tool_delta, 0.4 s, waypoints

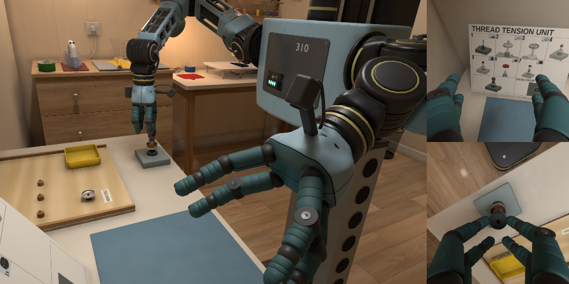R -185 323 856, 0 100 0, 0 0 -100, 23, tips 19 -19 131, 19 20 131, -19 14 130, -19 -13 130. L 26 178 219, -74 47 -49, -55 0 83, 112, tips 19 66 131, 19 -66 131, -19 -66 131, -19 66 131. Base. Camera 428, 2 38 92, 100 -6 0

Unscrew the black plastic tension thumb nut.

R503509500500500439483t500516494i500475490m500482491r500518491 B500500500
